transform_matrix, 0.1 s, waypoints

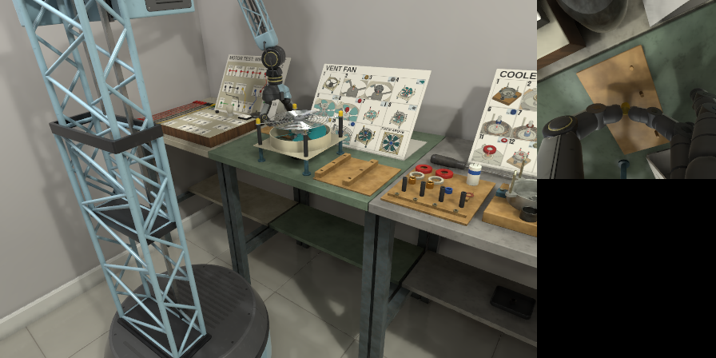R 640 -6 829, 0 0 -100, 87 -49 -1, 7, tips 0 -18 158, 30 105 171, 0 13 160, -30 109 170. Camera -541 -923 1322, 68 58 -45, 61 -79 -8
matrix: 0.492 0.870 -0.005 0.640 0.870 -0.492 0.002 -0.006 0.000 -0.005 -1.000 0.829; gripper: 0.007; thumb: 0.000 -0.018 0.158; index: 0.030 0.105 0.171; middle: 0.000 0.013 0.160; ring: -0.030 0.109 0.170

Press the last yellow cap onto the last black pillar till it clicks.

matrix: 0.493 0.870 -0.005 0.572 0.870 -0.493 0.002 -0.074 -0.001 -0.006 -1.000 0.929; gripper: 0.000; thumb: 0.000 -0.014 0.156; index: 0.030 0.097 0.176; middle: 0.000 0.006 0.157; ring: -0.030 0.105 0.172
